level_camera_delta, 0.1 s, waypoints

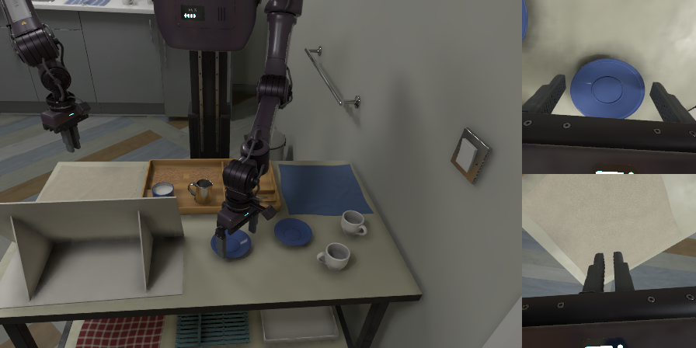R -497 594 915, 0 100 0, -41 0 -91, 11. L -12 716 696, 0 100 0, -62 0 -78, 110. Base. Camera 758, 4 58 81, 100 -7 0

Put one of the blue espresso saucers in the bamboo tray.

R500500500500500500500 L500511500500500500500 B500500500
